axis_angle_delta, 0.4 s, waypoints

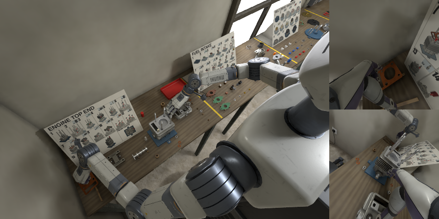R 475 -34 91, 0 0 -100, -2 100 0, 96, tips 14 -28 114, 21 121 115, 4 122 115, -13 123 112, -28 118 91. L 459 569 56, 2 -12 -99, 14 -98 12, 71, tips 15 12 123, 15 -105 124, 7 -44 74, -9 -41 66, -22 -39 60. Base. Camera 88 344 950, 44 -31 -84, -58 -82 0

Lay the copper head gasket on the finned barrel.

right position: 0.1 -1.0 0.1; thumb: 0.0 0.0 0.0; index: 0.0 0.0 -0.1; middle: 0.0 0.0 0.0; ring: 0.0 0.0 0.0; little: -0.1 0.0 0.0
left position: 0.1 0.2 -0.7; rotation: 0.44 0.68 0.58 0.4; gripper: 4.8; thumb: 0.0 -1.8 -0.3; index: 0.0 1.4 0.1; middle: 0.0 0.0 0.0; ring: 0.0 0.0 0.0; little: 0.0 0.0 -0.1
base: 0.0 0.0 0.0
